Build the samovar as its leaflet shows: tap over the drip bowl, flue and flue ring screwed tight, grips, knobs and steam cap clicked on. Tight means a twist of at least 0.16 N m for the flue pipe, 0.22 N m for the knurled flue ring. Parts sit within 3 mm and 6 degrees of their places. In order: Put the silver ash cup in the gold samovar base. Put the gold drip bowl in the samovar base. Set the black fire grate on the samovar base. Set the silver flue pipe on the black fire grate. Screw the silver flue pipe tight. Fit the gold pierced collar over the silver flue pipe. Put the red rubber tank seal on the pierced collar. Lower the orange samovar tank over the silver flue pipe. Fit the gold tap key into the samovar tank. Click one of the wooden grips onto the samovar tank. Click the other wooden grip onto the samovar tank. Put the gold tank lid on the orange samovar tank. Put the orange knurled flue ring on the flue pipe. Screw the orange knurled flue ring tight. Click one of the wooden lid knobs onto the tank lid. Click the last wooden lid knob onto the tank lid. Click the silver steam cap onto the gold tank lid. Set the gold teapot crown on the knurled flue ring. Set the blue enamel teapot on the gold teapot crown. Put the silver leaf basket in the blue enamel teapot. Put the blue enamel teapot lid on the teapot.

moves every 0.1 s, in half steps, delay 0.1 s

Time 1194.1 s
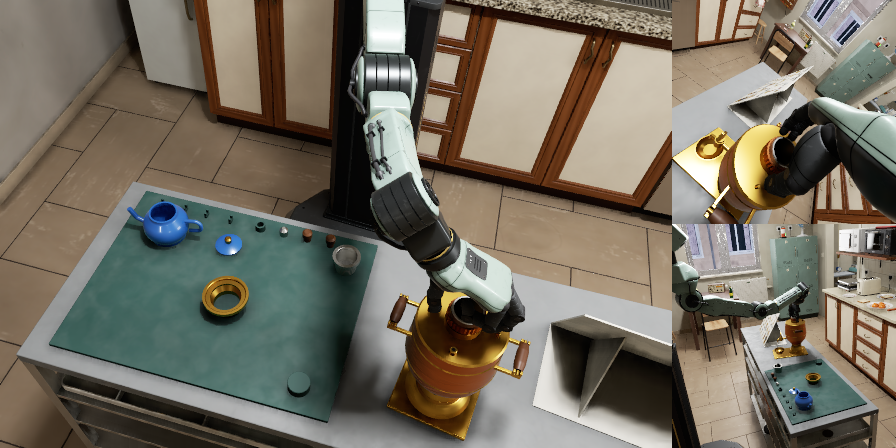C551 R555701373499600496598500479075t519509649i531603650m508603650r487549580e525660459

hold
Rt500503500i500497500m500497500
Rt500505500i500496500m500495500
Rt500505500i500496500m500495500
Rt500505500i500495500m500495500
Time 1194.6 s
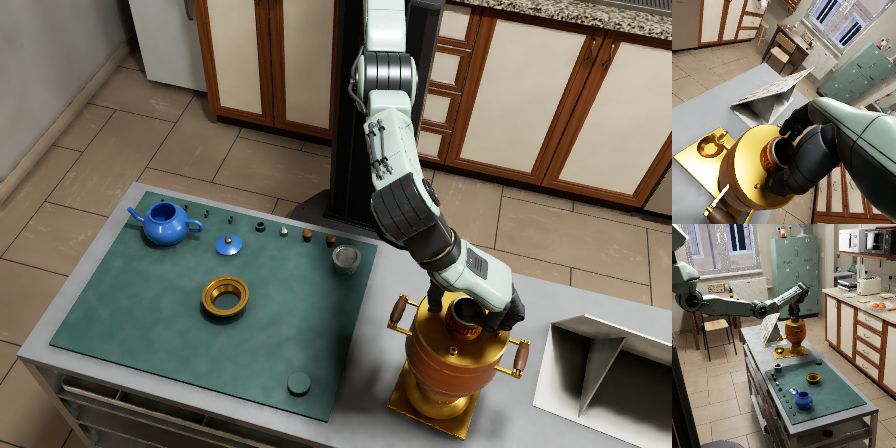C551 R555701373499600496598500479068t520512649i531599650m508599650r487549580e526660459

Rt500504500i500495500m500494500
R500500500t500504500i500495500m500494500
Rt500504500i500495500m500494500
Rt500504500i500495500m500500499
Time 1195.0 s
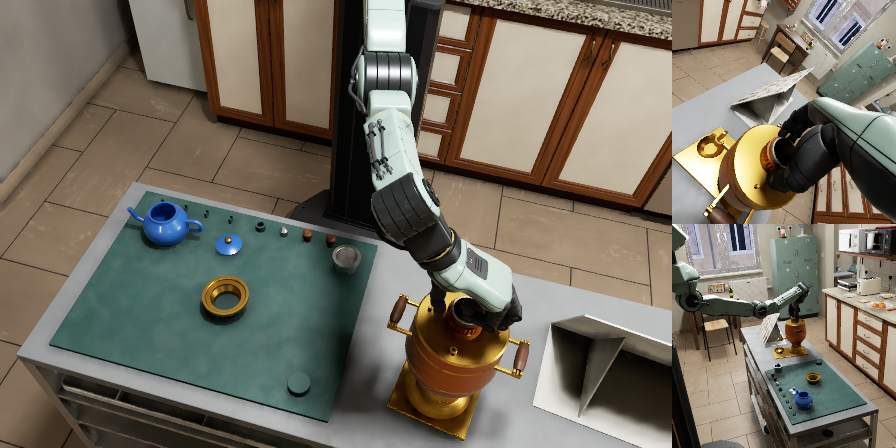C551 R555701373499600496598500479058t520517649i531594650m508594651r487549580e526660459

Rt500499500i500499500
Rt500504500i500498500m500496499r500500499
Rt500509499i499496499m500493499r500500497
Rt500513499i499493499m500491499r500500496
Ri499493499
